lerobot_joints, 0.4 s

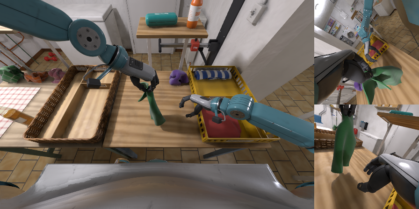R joints 29 63 -50 127 53 -36 36, 387 -140 122, -7 44 -89, 88 45 16, 40, tips 15 19 125, 21 74 125, 4 75 125. L joints 140 28 -137 122 143 -14 -45, 393 38 276, 15 -7 -99, -3 100 -7, 2, tips 17 -39 123, 20 -55 124, 4 -57 124. Torso joints 339. Base. Head 0 57. Camera 127 0 581, 54 0 -84, 0 -100 0
{"right_j1.pos": 29.3, "right_j2.pos": 62.8, "right_j3.pos": -50.3, "right_j4.pos": 127.2, "right_j5.pos": 52.8, "right_j6.pos": -35.7, "right_j7.pos": 36.1, "right_grip.pos": 42, "right_thumb_x.pos": 15.2, "right_thumb_y.pos": 19.2, "right_thumb_z.pos": 124.6, "right_index_x.pos": 21.3, "right_index_y.pos": 74.4, "right_index_z.pos": 125.2, "right_middle_x.pos": 3.9, "right_middle_y.pos": 74.6, "right_middle_z.pos": 125.3, "left_j1.pos": 140.0, "left_j2.pos": 28.0, "left_j3.pos": -137.1, "left_j4.pos": 122.0, "left_j5.pos": 142.7, "left_j6.pos": -14.2, "left_j7.pos": -45.0, "left_grip.pos": 3, "left_thumb_x.pos": 17.5, "left_thumb_y.pos": -38.6, "left_thumb_z.pos": 123.4, "left_index_x.pos": 20.5, "left_index_y.pos": -55.4, "left_index_z.pos": 124.4, "left_middle_x.pos": 4.4, "left_middle_y.pos": -56.6, "left_middle_z.pos": 124.5, "t1.pos": 339.2, "forward.pos": 0.0, "left.pos": 0.0, "turn_left.pos": 0.0, "pan.pos": 0.0, "tilt.pos": 57.3}

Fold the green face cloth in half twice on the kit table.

{"right_j1.pos": 25.8, "right_j2.pos": 57.3, "right_j3.pos": -50.5, "right_j4.pos": 123.6, "right_j5.pos": 55.8, "right_j6.pos": -31.7, "right_j7.pos": 41.4, "right_grip.pos": 46, "right_thumb_x.pos": 15.2, "right_thumb_y.pos": 17.5, "right_thumb_z.pos": 124.6, "right_index_x.pos": 21.3, "right_index_y.pos": 76.0, "right_index_z.pos": 125.2, "right_middle_x.pos": 3.8, "right_middle_y.pos": 76.1, "right_middle_z.pos": 125.4, "left_j1.pos": 139.9, "left_j2.pos": 28.0, "left_j3.pos": -137.1, "left_j4.pos": 122.0, "left_j5.pos": 142.7, "left_j6.pos": -14.2, "left_j7.pos": -45.0, "left_grip.pos": 0, "left_thumb_x.pos": 17.0, "left_thumb_y.pos": -53.8, "left_thumb_z.pos": 117.3, "left_index_x.pos": 20.5, "left_index_y.pos": -46.7, "left_index_z.pos": 120.4, "left_middle_x.pos": 4.6, "left_middle_y.pos": -52.2, "left_middle_z.pos": 122.6, "t1.pos": 339.3, "forward.pos": 0.0, "left.pos": -0.1, "turn_left.pos": 0.0, "pan.pos": 0.1, "tilt.pos": 57.3}
